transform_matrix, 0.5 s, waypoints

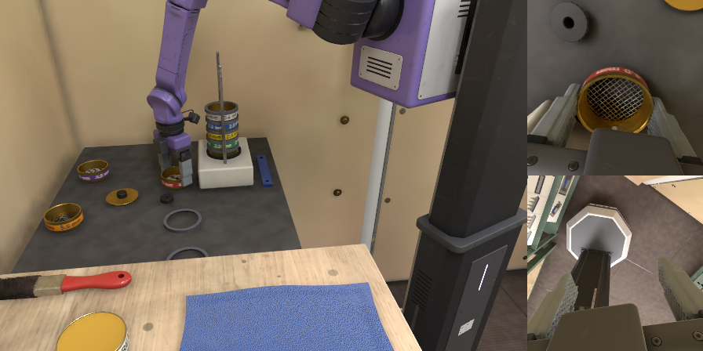R 290 -80 1126, 0 0 -100, 34 -94 0, 94. L 416 472 806, 0 1 -100, 95 31 0, 76. Base. Camera -528 729 1339, 76 -42 -49, -48 -88 -1
right matrix: 0.941 0.339 -0.001 0.290 0.339 -0.941 0.002 -0.080 0.000 -0.002 -1.000 1.126; gripper: 0.094
left matrix: -0.313 0.950 -0.005 0.416 0.950 0.313 0.006 0.472 0.007 -0.003 -1.000 0.806; gripper: 0.076
base: 0.000 0.000 0.000

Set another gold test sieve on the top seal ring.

right matrix: 0.941 0.339 0.000 0.290 0.339 -0.941 0.002 -0.080 0.001 -0.002 -1.000 1.125
left matrix: -0.325 0.946 -0.003 0.424 0.946 0.325 0.004 0.474 0.005 -0.001 -1.000 0.840; gripper: 0.066
base: 0.000 0.000 -0.001
